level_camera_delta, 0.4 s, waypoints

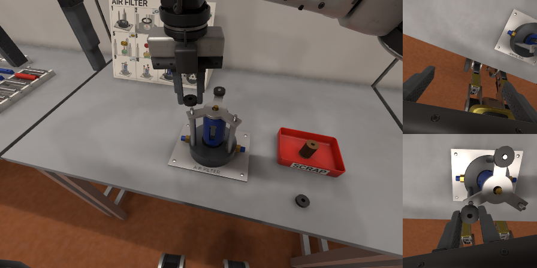R -23 217 280, 0 100 0, 100 0 2, 27. L -204 113 233, 0 100 0, 100 0 -9, 110. Base. Head 5 50. Camera 427, 0 77 64, 100 0 0

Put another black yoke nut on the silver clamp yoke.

R501507500500500500487 L500500500 B500500500 E500499
